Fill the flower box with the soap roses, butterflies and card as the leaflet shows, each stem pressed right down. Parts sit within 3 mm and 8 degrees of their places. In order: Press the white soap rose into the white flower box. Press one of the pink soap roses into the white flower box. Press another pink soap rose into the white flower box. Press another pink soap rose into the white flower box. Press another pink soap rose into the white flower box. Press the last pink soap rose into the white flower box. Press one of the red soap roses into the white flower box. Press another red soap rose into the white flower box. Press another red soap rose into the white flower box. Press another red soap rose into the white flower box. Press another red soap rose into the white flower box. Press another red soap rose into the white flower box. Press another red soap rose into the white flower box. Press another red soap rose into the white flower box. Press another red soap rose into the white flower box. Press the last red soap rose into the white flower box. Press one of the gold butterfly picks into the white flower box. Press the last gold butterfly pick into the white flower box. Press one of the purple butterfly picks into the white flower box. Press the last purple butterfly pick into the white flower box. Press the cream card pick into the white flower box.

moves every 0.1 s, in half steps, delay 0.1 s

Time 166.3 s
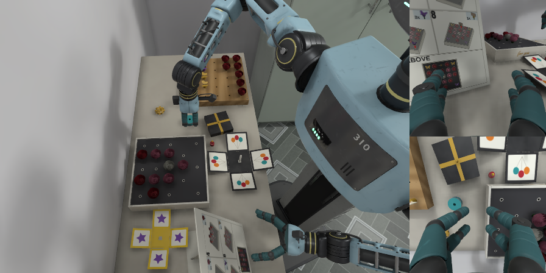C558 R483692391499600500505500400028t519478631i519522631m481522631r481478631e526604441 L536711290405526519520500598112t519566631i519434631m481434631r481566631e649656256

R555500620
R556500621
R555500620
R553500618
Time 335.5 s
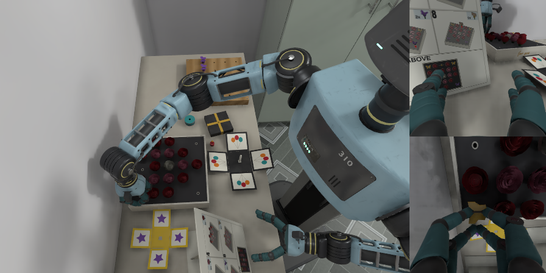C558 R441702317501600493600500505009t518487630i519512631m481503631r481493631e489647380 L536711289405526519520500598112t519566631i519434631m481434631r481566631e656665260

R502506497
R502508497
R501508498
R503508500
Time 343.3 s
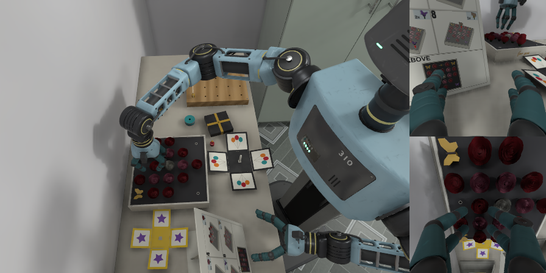C558 R451695346500600492600500505033t519476631i519525631m481525631r481475631e497644412 L536711289405526519520500598112t519566631i519434631m481434631r481566631e655665260

R548496622
R546496621
R545492620
R542494620
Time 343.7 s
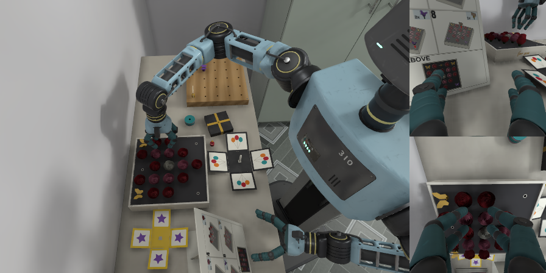C558 R459694368500600492600500505033t519476631i519525631m481525631r481475631e510637429 L536711289405526519520500598112t519566631i519434631m481434631r481566631e655665260

R541496622
R542496623
R544496624
R545496622
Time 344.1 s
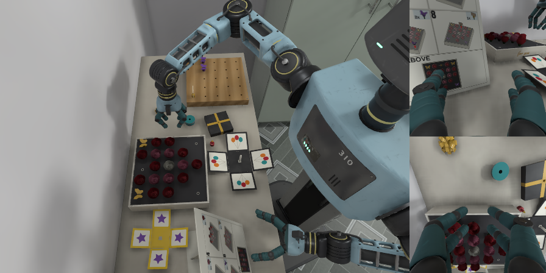C558 R466694389500600492600500505033t519476631i519525631m481525631r481475631e524624440 L536711290405526519520500598112t519566631i519434631m481434631r481566631e655665260

R544500624
R542498623e574448511
R542498620
R544496617
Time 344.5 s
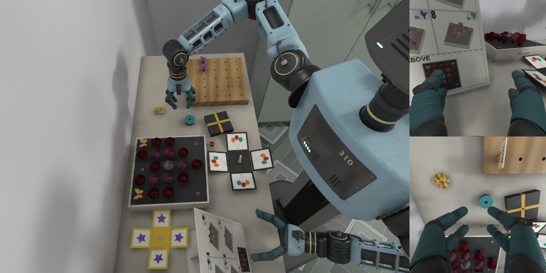C558 R474693414501600492600500505033t519476631i519525631m481525631r481475631e542611444 L536711290405526519520500598112t519566631i519434631m481434631r481566631e656665260

R547496614
R547496614
R544496614
R541494617e541490499
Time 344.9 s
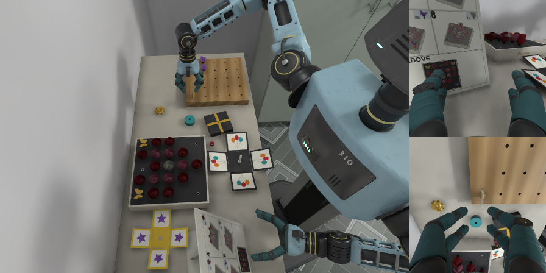C558 R481693432501600492600500505033t519476631i519525631m481525631r481475631e549606444 L536711290405526519520500598112t519566631i519434631m481434631r481566631e656665261

R542492620
R540496619
R538504615503500500500
R534518604
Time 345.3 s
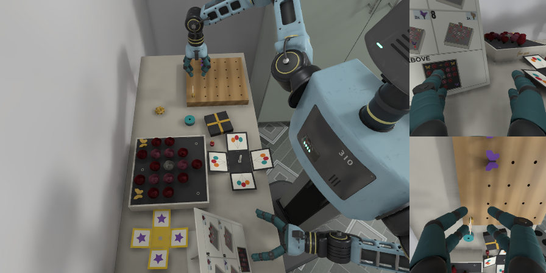C558 R488692453501600492600500505033t519476631i519525631m481525631r481475631e555605444 L536711290405526519520500598112t519566631i519434631m481434631r481566631e656665260

R530532589
R522546560
R513552533
R504548511
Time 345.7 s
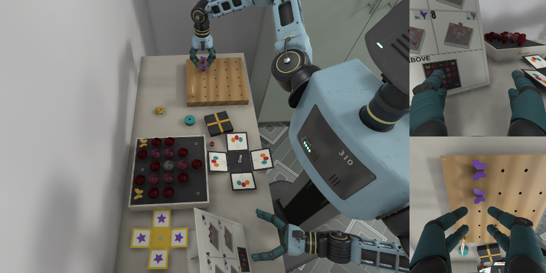C558 R493697469501600492600500505033t519476631i519525631m481525631r481475631e555608445 L536711290405526519520500598112t519566631i519434631m481434631r481566631e656665260

R502536501
R501520498
hold
hold
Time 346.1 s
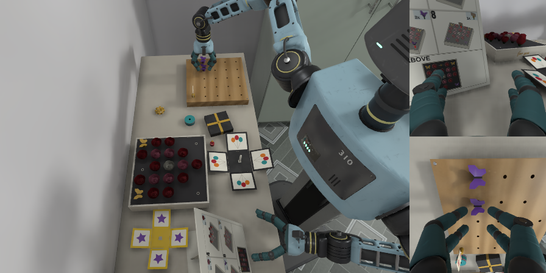C558 R494704471501600493600500505033t519476631i519525631m481525631r481475631e552610446 L536711290405526519520500598112t519566631i519434631m481434631r481566631e656665260

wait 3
R498500496
hold
R498498496
Re504506501
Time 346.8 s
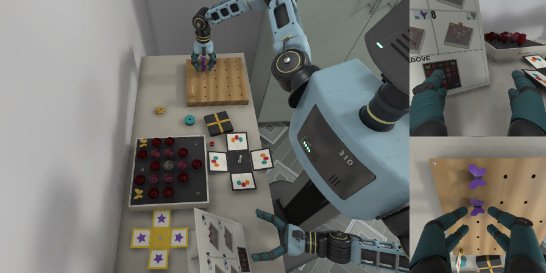C558 R494705471501600493600500505033t519476631i519525631m481525631r481475631e552610446 L536711290405526519520500598112t519566631i519434631m481434631r481566631e656665260

R500498497
hold
hold
R501500498
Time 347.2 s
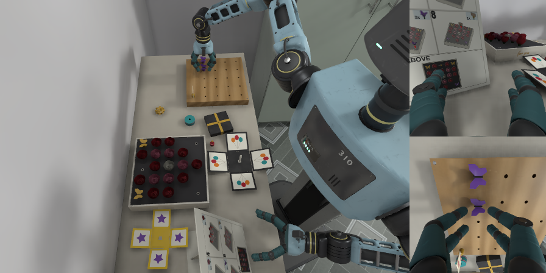C558 R494705471501600493600500505033t519476631i519525631m481525631r481475631e553611446 L536711290405526519520500598112t519566631i519434631m481434631r481566631e656665261

R501504498
R501508498
R501512498
R501512498
R500512497
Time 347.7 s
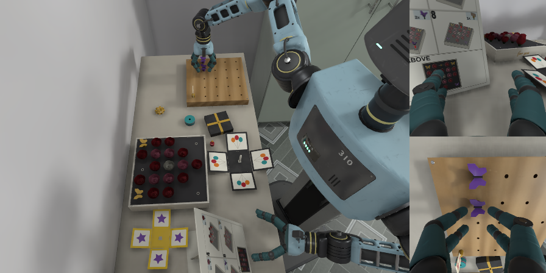C558 R494706471501600493600500505033t519476631i519525631m481525631r481475631e552612446 L536711290405526519520500598112t519566631i519434631m481434631r481566631e656665261

R500512497
R500512497
R500512497
R501512498
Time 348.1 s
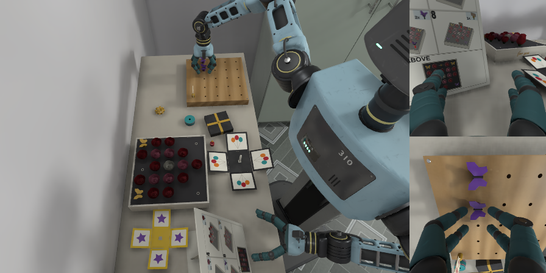C558 R494709470501600493600500505033t519476631i519525631m481525631r481475631e551613446 L536711290405526519520500598112t519566631i519434631m481434631r481566631e656665261

R501510498
hold
hold
hold
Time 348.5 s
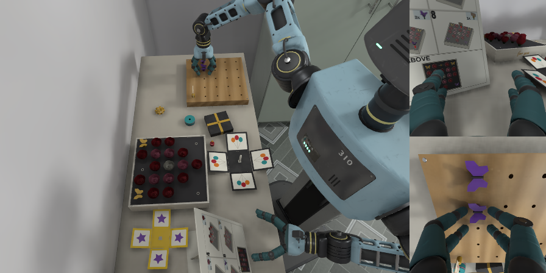C558 R494711470501600493600500505033t519476631i519525631m481525631r481475631e550613446 L536711290405526519520500598112t519566631i519434631m481434631r481566631e656665261

R501498498t500505500i500495500m500495500r500505500
R504498498
Rt500505500m500495500
Rt500505500i500495500m500495500r500505500
Rt500505500m500495500r500505500
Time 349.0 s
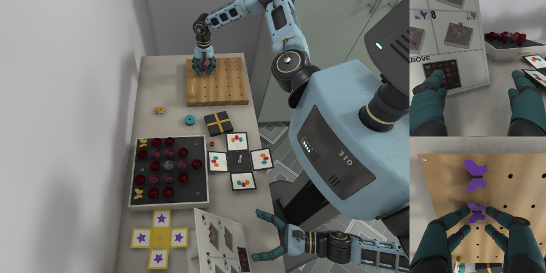C558 R494711470501600493600500505023t519481631i519520631m481520631r481480631e551613446 L536711290405526519520500598112t519566631i519434631m481434631r481566631e656665261

Rt500505500i500496500m500495500
Rt500505500i500495500m500495500r500505500
Rt500505500m500495500r500505500
Rt500501500i500498500m500495500
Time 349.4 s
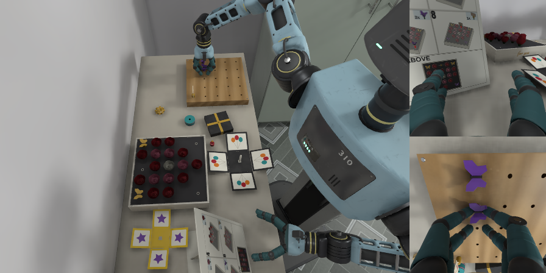C558 R494711470501600493600500505013t519486631i519516631m481515631r481485631e551613446 L536711290405526519520500598112t519566631i519434631m481434631r481566631e656665261

Rt500500499i500501500m500495500r500505500
Rm500495500r500505500
Rm500495500
Rm500495500r500505500
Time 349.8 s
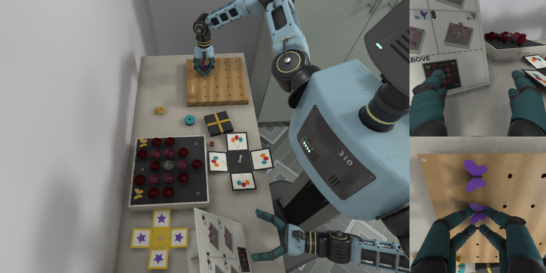C558 R494711470501600493600500505014t519486631i519516631m481509631r481490631e551613446 L536711290405526519520500598112t519566631i519434631m481434631r481566631e656665261

Ri500499500m500498500r500503500
Rt500504499i500493498m500494497r500505498
Rt500508497i500487495m500488493r500511494
Rt500511496i500483493m500484491r500515492
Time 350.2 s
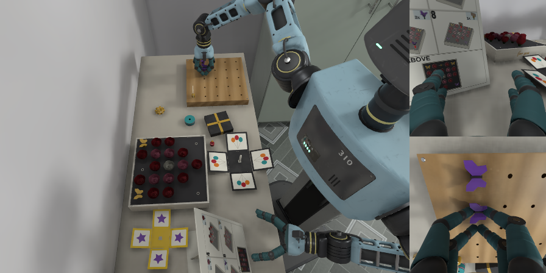C558 R494711470501600493600500505011t519487631i519514631m481505631r481493631e551613446 L536711290405526519520500598112t519566631i519434631m481434631r481566631e656665261

hold
Rt500510496
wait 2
R502494501
R502488501
R502482501
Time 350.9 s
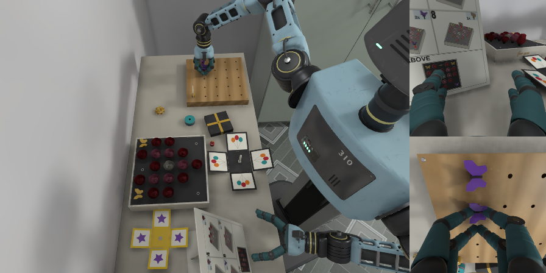C558 R494710471501600493600500505009t519488630i519514631m481505630r481494630e551613446 L536711290405526519520500598112t519566631i519434631m481434631r481566631e656665261

R503480500
R503478500
R500474500
R500470497
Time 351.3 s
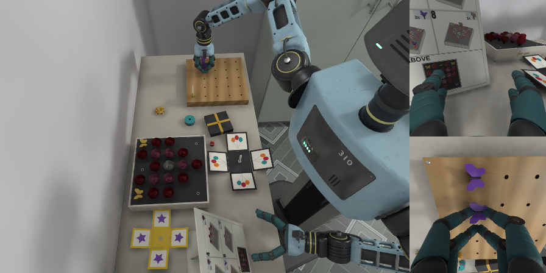C558 R495707471501600493600500505009t518488630i519514631m481505630r481494630e552612446 L536711290405526519520500598112t519566631i519434631m481434631r481566631e656665261

R501466496
R501466496
R502466497
R501468498
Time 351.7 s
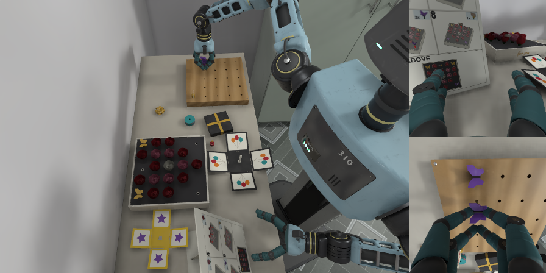C558 R495701471501600493600500505009t519488630i519514631m481505630r481494630e555609445 L536711290405526519520500598112t519566631i519434631m481434631r481566631e656665261

R501474498
R501482498
hold
hold
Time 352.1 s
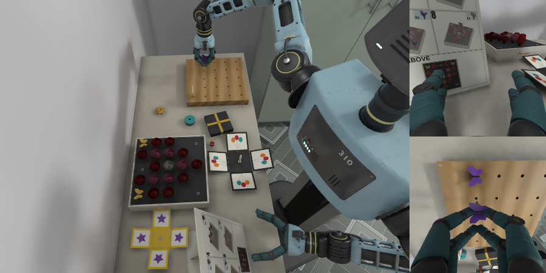C558 R495697471501600493600500505009t519488630i519514631m481505630r481494630e556607445 L536711290405526519520500598112t519566631i519434631m481434631r481566631e656665261

hold
hold
R500490497e503496502 L501490498e498488499
R500474497e503480502 L501474498e498472499
R500454497e503462502 L501456498e500456500
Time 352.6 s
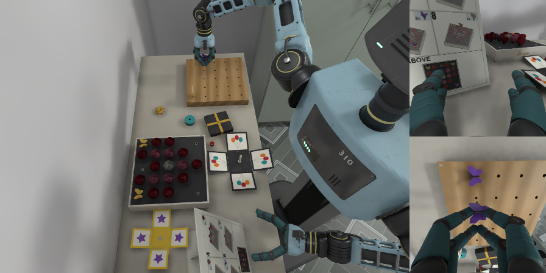C558 R495695471501600493600500505009t519488630i519514631m481505630r481494630e556606445 L536709290405526519520500598112t519566631i519434631m481434631r481566631e656663260

R501440498e503450500 L500442497e504448505
R501440498e503448500 L500442497e504448505
R501446498e500450500 L500448497e502450504
R498450499e500452500 L501452498e499450502
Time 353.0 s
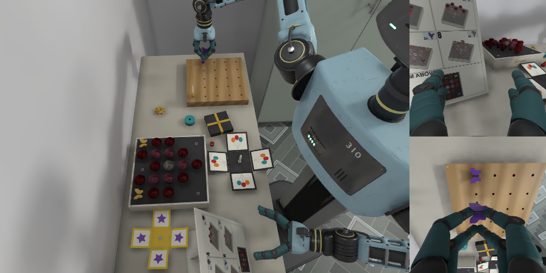C558 R495687471501600493600500505009t519488630i519514631m481505630r481494630e557600445 L536700290405526519520500598112t519566631i519434631m481434631r481566631e656657261

R498456499e496452502 L500458500e497452498
R500468497e496462502 L500470500e494462495
hold
hold
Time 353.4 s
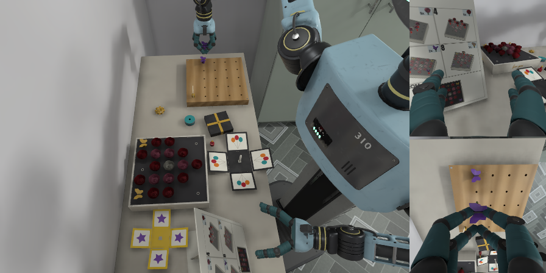C558 R495680471501600493600500505009t519488630i519514631m481505630r481494630e556591445 L536693290405526519520500598112t519566631i519434631m481434631r481566631e655647260

hold
R500498497
R495498486
R491500473
R486500456
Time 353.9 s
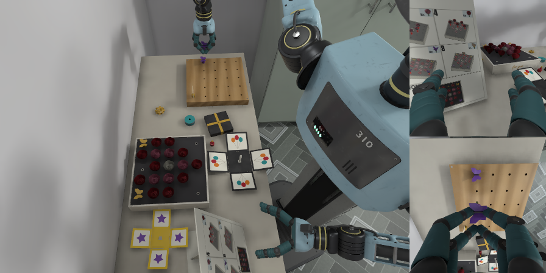C558 R494680469501600493600500505009t519488630i519514631m481505630r481494630e556590445 L536693290405526519520500598112t519566631i519434631m481434631r481566631e655647260

R481502443
R473504427
R467506412
R463506396 L500500497
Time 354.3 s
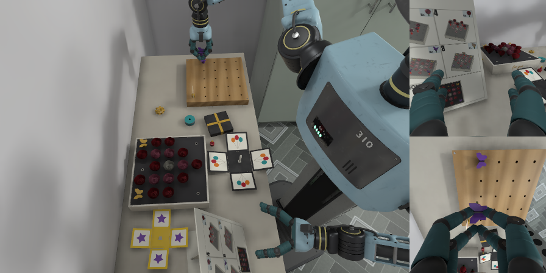C558 R490681457501600493600500505009t519488630i519514631m481505630r481494630e554589445 L536693290405526519520500598112t519566631i519434631m481434631r481566631e655647260

R464506389
R465502381e474506501
R471502377
R477502375
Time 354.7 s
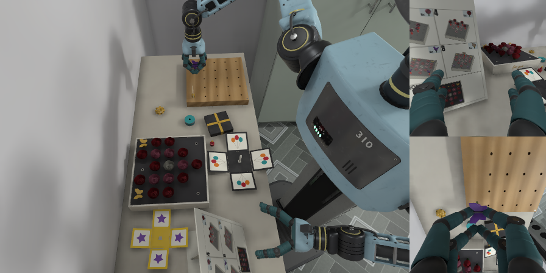C558 R484682440501600494600500505009t519488630i519514631m481505630r481494630e551589445 L536693290405526519520500598112t519566631i519434631m481434631r481566631e655647260

R483506377
R487506375
R489506376
R493506377
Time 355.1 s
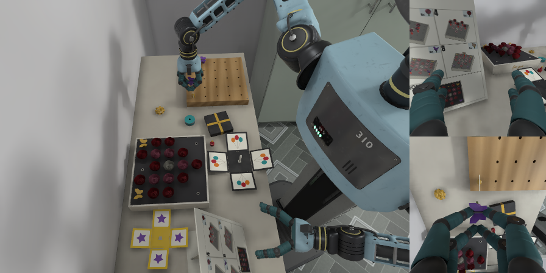C558 R482683418501600494600499505009t519488630i519514631m481505630r481494630e545591445 L536693290405526519520500598112t519566631i519434631m481434631r481566631e655647260

R496506376
R503506377
R506504376
R511504377
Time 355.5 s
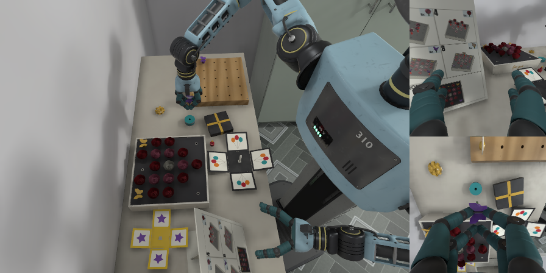C558 R481684394501600494600499505009t519488630i519514631m481505630r481494630e534598443 L536693290405526519520500598112t519566631i519434631m481434631r481566631e655647260

R512502378
R514502380
R514500380
R515498378
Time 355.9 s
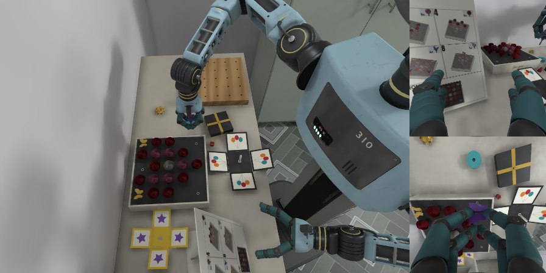C558 R483685373501600494600499505009t519488630i519514631m481505630r481494630e522610439 L536693290405526519520500598112t519566631i519434631m481434631r481566631e655647260

R515498375e425574443
R516502374499498502500
R516504374
R517506375
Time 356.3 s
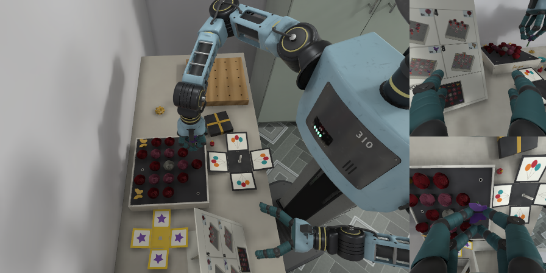C558 R486685352501600493600500505009t519488630i519514631m481505630r481494630e509623427 L536693289405526519520500598112t519566631i519434631m481434631r481566631e655647260

R517504375e435558400
R518502378
R517504382
R515514398
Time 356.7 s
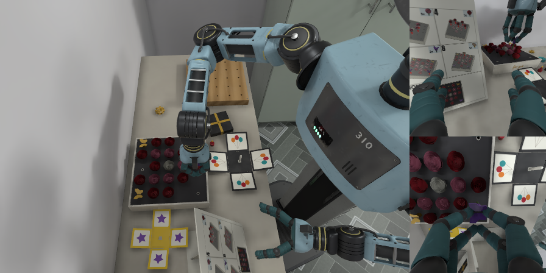C558 R489686330501600494600500506009t519488630i519513631m481505630r481494630e499633409 L536693289405526519520500598112t519566631i519434631m481434631r481566631e655647261

R512526418
R507540448
R505546474
R503540492
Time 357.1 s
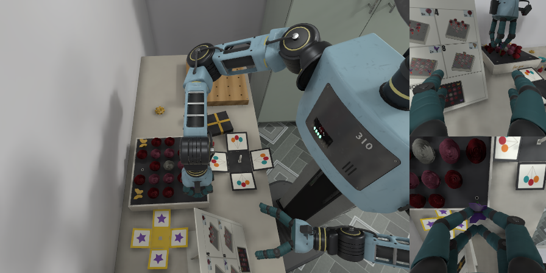C558 R490692319501600494600500506009t519488630i519513631m481505630r481494630e496638398 L536693289405526519520500598112t519566631i519434631m481434631r481566631e655647260

R502528501
R502516501
hold
hold
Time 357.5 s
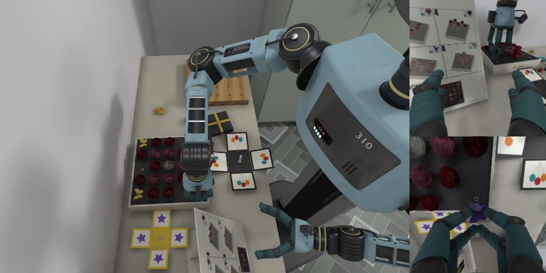C558 R490696318500600493600500506009t519488630i519513631m481505630r481494630e497639398 L536693289405526519520500598112t519566631i519434631m481434631r481566631e655647260

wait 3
R503498502
hold
R503500502
hold
hold
R502498501
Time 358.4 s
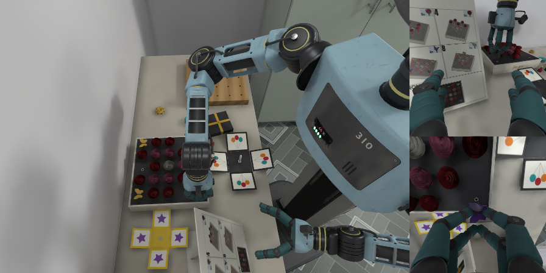C558 R490696319500600493600500506009t519488630i519513631m481505630r481494630e497639399 L536693289405526519520500598112t519566631i519434631m481434631r481566631e655647260

hold
R500500503
R500502503
R500506503
R500508503
R500508503
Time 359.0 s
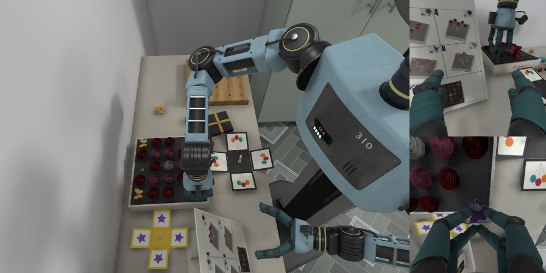C558 R490696319500600493600500506009t519488630i519513631m481505630r481494630e497639399 L536693289405526519520500598112t519566631i519434631m481434631r481566631e655647260

hold
hold
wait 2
R501500498
R501502498
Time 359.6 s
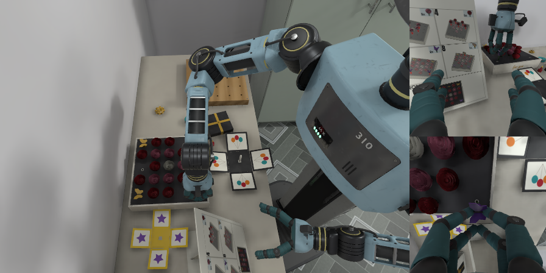C558 R490697319500600493600500506009t519488630i519513631m481505630r481494630e498640399 L536693289405526519520500598112t519566631i519434631m481434631r481566631e655647260

R501504498
R503506500
R503506500
R503506500
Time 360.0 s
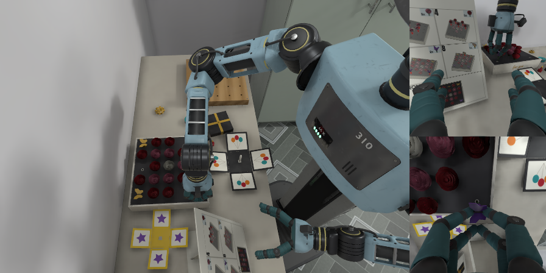C558 R490698319500600493600500506009t519488630i519513631m481505630r481494630e498640399 L536693289405526519520500598112t519566631i519434631m481434631r481566631e655647260

R502506501
R502508501
R502508501
R502508501
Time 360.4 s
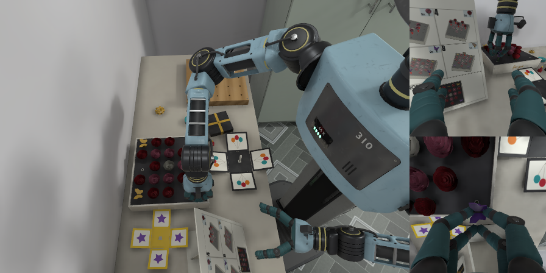C558 R490700319500600493600500506009t519488630i519513631m481505630r481494630e498641399 L536693289405526519520500598112t519566631i519434631m481434631r481566631e655647260

R502508501
R500508500
R500506500
R500506500
